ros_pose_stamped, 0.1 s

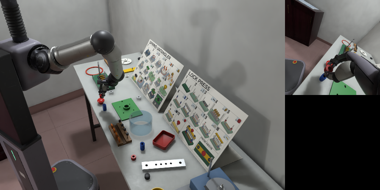R 302 -202 115, -29 18 -94, 53 85 -1, 17, tips 12 24 104, 20 53 106, 5 53 105, -8 36 47. Base. Camera -472 -1062 887, 66 49 -57, 59 -81 -2
pose: {position: {x: 0.3023, y: -0.2019, z: 0.1150}, orientation: {x: -0.269, y: -0.947, z: -0.045, w: 0.168}}
gripper: {position: 0.0166}
thumb: {thumb_x: 0.0124, thumb_y: 0.0240, thumb_z: 0.1043}
index: {index_x: 0.0200, index_y: 0.0531, index_z: 0.1057}
middle: {middle_x: 0.0050, middle_y: 0.0532, middle_z: 0.1052}
ring: {ring_x: -0.0082, ring_y: 0.0357, ring_z: 0.0468}
base: {forward: 0.0000, left: 0.0000, turn_left: 0.000}

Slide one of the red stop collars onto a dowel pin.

pose: {position: {x: 0.3466, y: -0.1530, z: 0.1285}, orientation: {x: -0.375, y: -0.911, z: -0.061, w: 0.159}}
gripper: {position: 0.0017}
thumb: {thumb_x: 0.0135, thumb_y: 0.0356, thumb_z: 0.1009}
index: {index_x: 0.0188, index_y: 0.0456, index_z: 0.1036}
middle: {middle_x: 0.0049, middle_y: 0.0476, middle_z: 0.1032}
ring: {ring_x: -0.0082, ring_y: 0.0358, ring_z: 0.0467}
base: {forward: 0.0001, left: 0.0001, turn_left: 0.000}
